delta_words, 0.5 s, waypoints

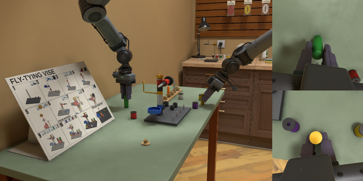R 345 386 1339, -57 82 11, 18 0 98, 17. L -60 365 1333, 0 100 0, 76 0 -65, 24. Base. Camera 424, -1 24 97, 100 3 0

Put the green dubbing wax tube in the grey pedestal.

R up 9 tipaway 0 close 6 L down 1 tipaway 0 close 8 B500500500
